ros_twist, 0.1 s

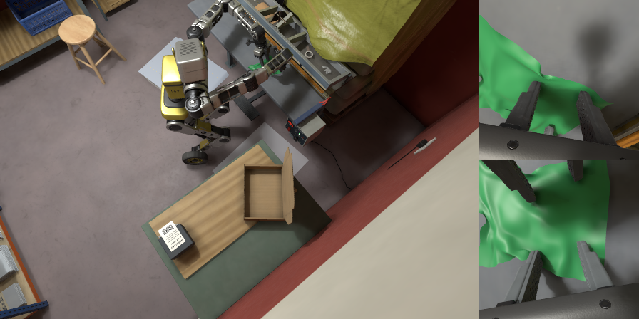R 499 128 775, -20 24 -95, 77 64 0, 44. L 452 200 775, 24 -19 -95, 64 77 0, 45. Base. Camera 234 -942 2233, 2 33 -95, 100 -5 0

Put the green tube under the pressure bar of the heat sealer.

right_twist: {linear: {x: -0.001, y: 0.003, z: 0.000}, angular: {x: 0.00, y: 0.00, z: 0.00}}
right_gripper: {position: 0.043}
left_twist: {linear: {x: 0.000, y: 0.000, z: -0.005}, angular: {x: 0.00, y: 0.00, z: 0.00}}
left_gripper: {position: 0.045}
cmd_vel: {linear: {x: 0.000, y: 0.000}, angular: {z: 0.00}}
